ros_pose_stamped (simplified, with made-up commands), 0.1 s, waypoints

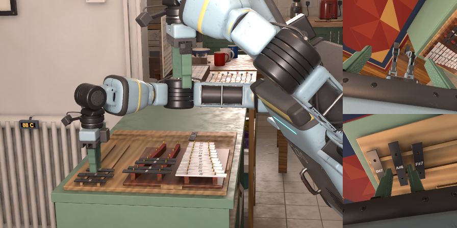R 669 -217 49, 0 0 -100, -32 -95 1, 30. L 471 146 366, 0 0 -100, 0 -100 0, 110. Base. Camera 679 1368 600, -14 -96 -25, -99 16 -3
right_pose: {position: {x: 0.6693, y: -0.2167, z: 0.0493}, orientation: {x: 0.987, y: -0.160, z: -0.002, w: 0.002}}
right_gripper: {position: 0.0300}
left_pose: {position: {x: 0.4706, y: 0.1456, z: 0.3658}, orientation: {x: 1.000, y: -0.001, z: -0.001, w: 0.001}}
left_gripper: {position: 0.1100}
base: {forward: 0.0000, left: 0.0000, turn_left: 0.000}

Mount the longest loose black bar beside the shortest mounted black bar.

right_pose: {position: {x: 0.6702, y: -0.2164, z: 0.0370}, orientation: {x: 0.987, y: -0.160, z: -0.002, w: 0.002}}
left_pose: {position: {x: 0.4706, y: 0.1459, z: 0.3655}, orientation: {x: 1.000, y: 0.000, z: 0.000, w: 0.000}}
base: {forward: -0.0001, left: -0.0003, turn_left: 0.000}
